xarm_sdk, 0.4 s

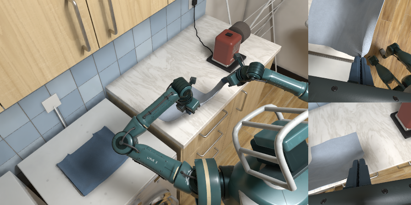R 586 37 1112, 53 40 -75, 61 -79 1, 2. L 401 231 1118, 18 -19 -96, -70 -71 1, 2. Camera -328 339 2069, 64 4 -77, -2 -100 -7
right.set_servo_cartesian([586.2, 36.8, 1112.2, 179.5, -41.6, 38.0])
right.set_gripper_position(16)
left.set_servo_cartesian([401.5, 230.6, 1117.8, 179.6, -15.3, -44.3])
left.set_gripper_position(12)

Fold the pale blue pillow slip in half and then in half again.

right.set_servo_cartesian([577.9, 29.1, 1128.2, 179.5, -41.5, 38.8])
right.set_gripper_position(22)
left.set_servo_cartesian([390.2, 219.9, 1133.5, 179.3, -17.6, -44.4])
left.set_gripper_position(21)
